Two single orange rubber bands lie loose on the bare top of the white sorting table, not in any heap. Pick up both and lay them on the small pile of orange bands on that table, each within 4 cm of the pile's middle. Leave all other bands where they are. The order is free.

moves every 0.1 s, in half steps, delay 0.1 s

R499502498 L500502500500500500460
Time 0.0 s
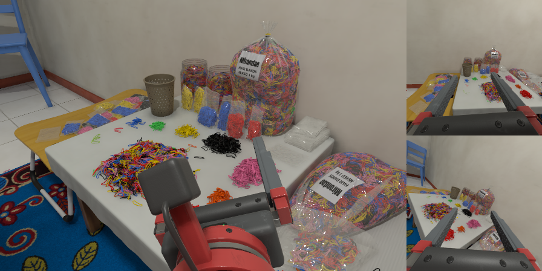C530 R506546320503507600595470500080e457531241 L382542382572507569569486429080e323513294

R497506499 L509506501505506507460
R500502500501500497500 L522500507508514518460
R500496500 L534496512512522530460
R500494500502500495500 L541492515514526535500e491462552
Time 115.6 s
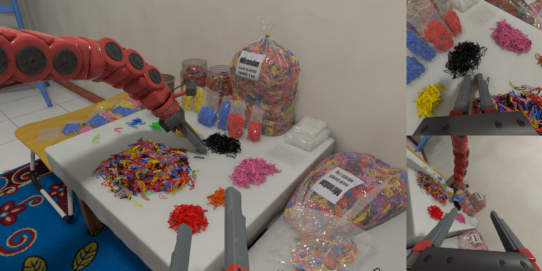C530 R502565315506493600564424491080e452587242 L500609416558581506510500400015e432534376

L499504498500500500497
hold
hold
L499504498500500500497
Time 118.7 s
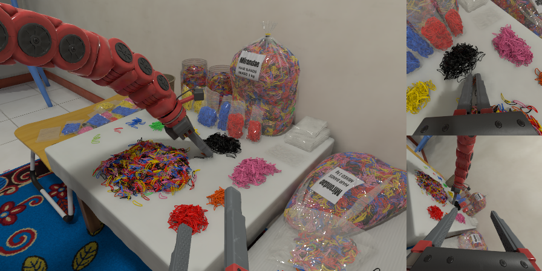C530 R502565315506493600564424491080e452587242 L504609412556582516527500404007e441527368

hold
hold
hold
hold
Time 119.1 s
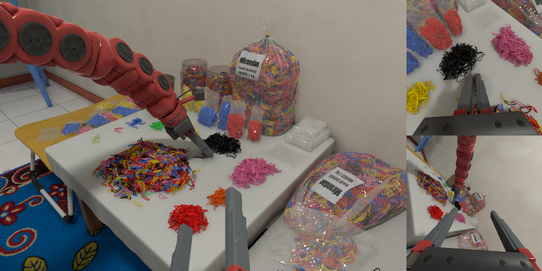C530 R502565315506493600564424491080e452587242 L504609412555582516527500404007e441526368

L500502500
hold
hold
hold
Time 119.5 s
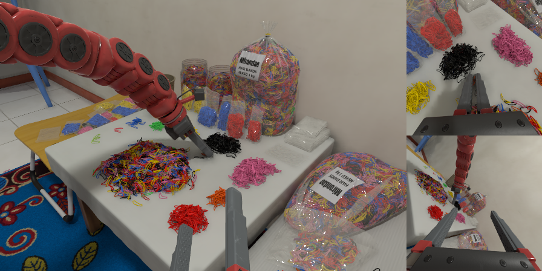C530 R502565315506493600564424491080e452587242 L504609412556582516527500404007e441526368

hold
hold
hold
L499502503
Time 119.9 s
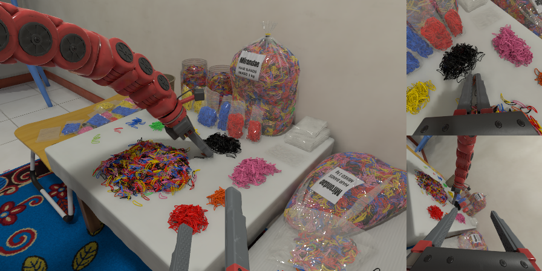C530 R502565315506493600564424491080e452587242 L504609412556582516527500404007e441526368

hold
hold
hold
hold
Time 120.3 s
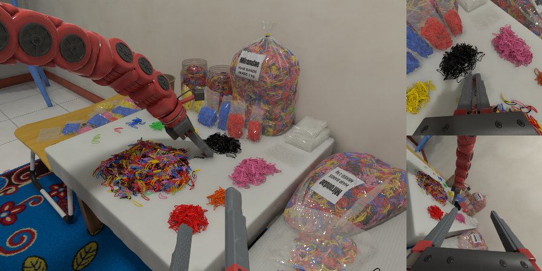C530 R502565315506493600564424491080e452587242 L504609412556582516527500404007e441527368

hold
hold
hold
hold
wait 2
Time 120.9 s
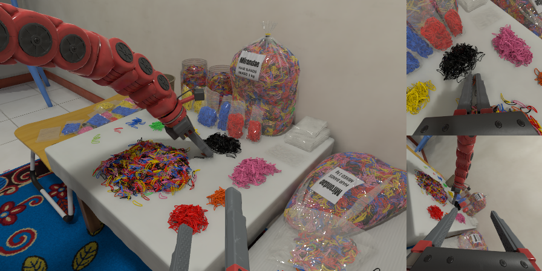C530 R502565315506493600564424491080e452587242 L504609412556582515527500404007e441527368

hold
hold
hold
hold
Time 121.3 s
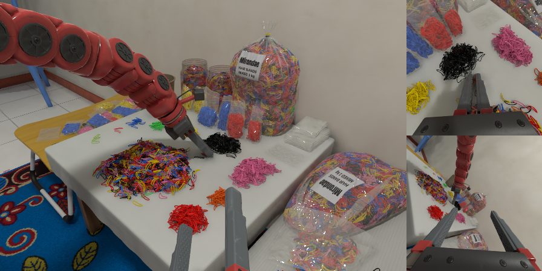C530 R502565315506493600564424491080e452587242 L504609412556582515527500404007e441527368

hold
L498504501
hold
hold
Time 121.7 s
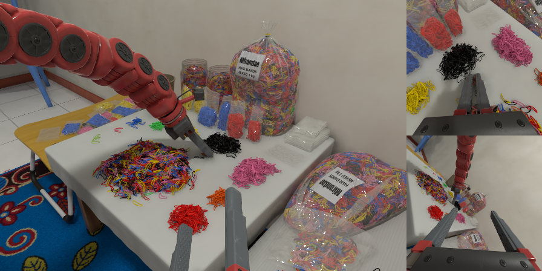C530 R502565315506493600564424491080e452587242 L504609412556582516527500404007e441527368

hold
hold
hold
hold
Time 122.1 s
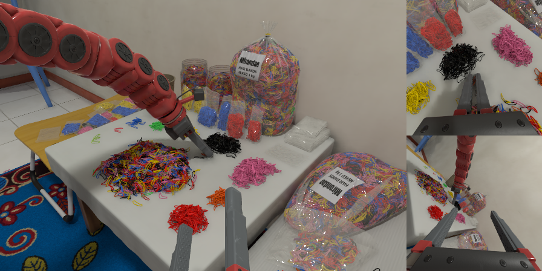C530 R502565315506493600564424491080e452587242 L504609412556581516527500404007e441527368

hold
hold
hold
hold
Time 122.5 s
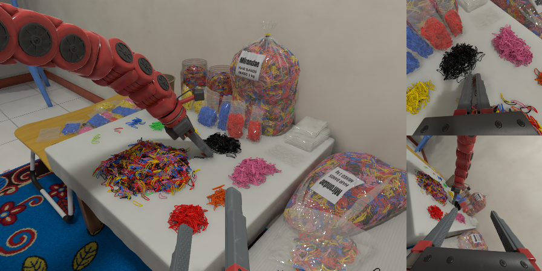C530 R502565315506493600564424491080e452587242 L504609412556581516527500404007e441527368

hold
hold
hold
hold
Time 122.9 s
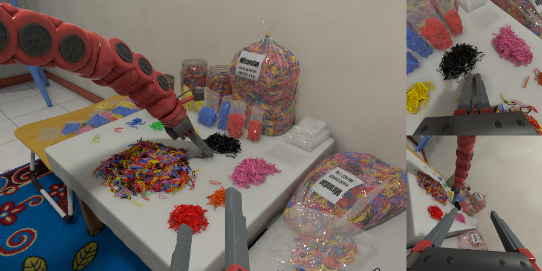C530 R502565315506493600564424491080e452587242 L504609412556581516527500404007e441527368

hold
hold
hold
hold
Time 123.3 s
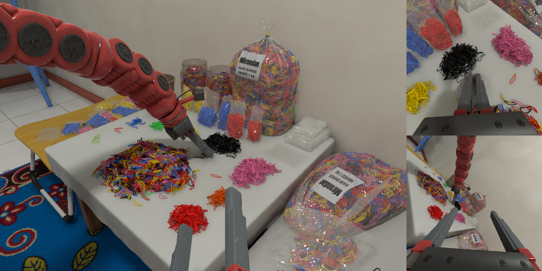C530 R502565315506493600564424491080e452587242 L504609412556581516527500404007e441527368

hold
hold
hold
hold
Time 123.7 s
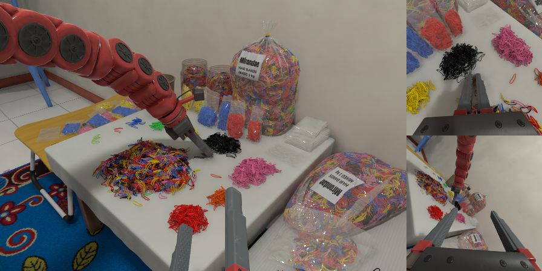C530 R502565315506493600564424491080e452587242 L504609412556581516527500404007e441527368

hold
hold
hold
hold
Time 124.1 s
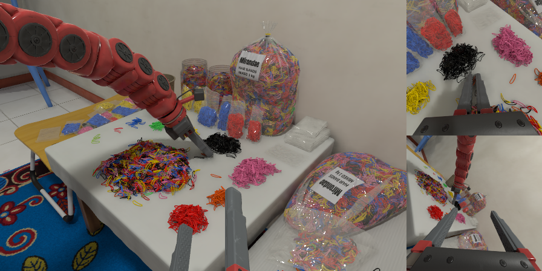C530 R502565315506493600564424491080e452587242 L504609412556581516527500404007e441527368

hold
hold
hold
hold
hold
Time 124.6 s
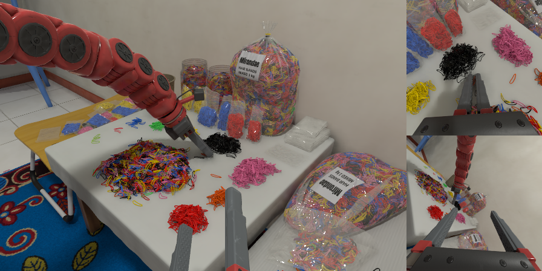C530 R502565315506493600564424491080e452587242 L504609412556581516527500404007e441527368

hold
hold
hold
hold
